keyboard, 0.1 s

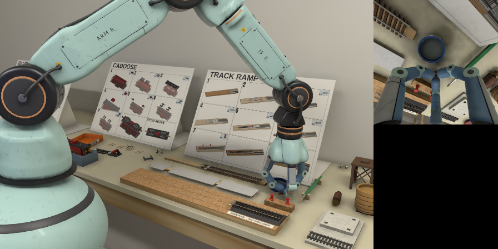R 239 435 829, 0 100 0, 85 0 -52, 8, tips 0 -12 133, 11 5 133, -10 6 133. Base. Camera 451, -1 29 96, 100 2 0

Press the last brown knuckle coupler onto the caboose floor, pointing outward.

> a11 r10 w5 q2 x8
